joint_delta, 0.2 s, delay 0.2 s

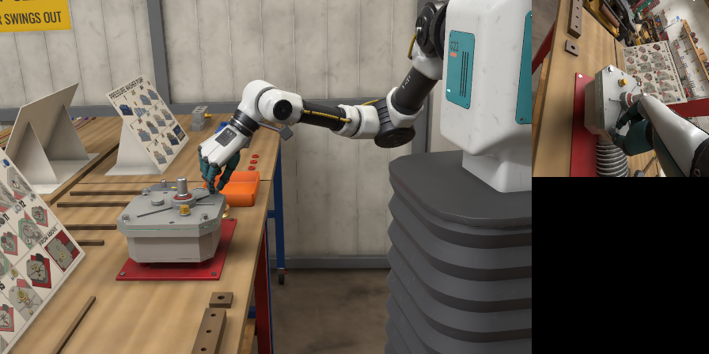R joints -2 47 119 44 -67 -25, 451 -371 1019, 22 -28 -93, 77 64 -1, 1, tips 15 36 124, 16 58 125, 7 44 64, -10 42 56, -22 42 51. Torso joints 462. Base. Camera 446 815 1442, -9 -94 -32, -99 11 -4

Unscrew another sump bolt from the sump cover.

R562598376901473008499t501516494i503483493m500501499r500502499l500500500 B500500500
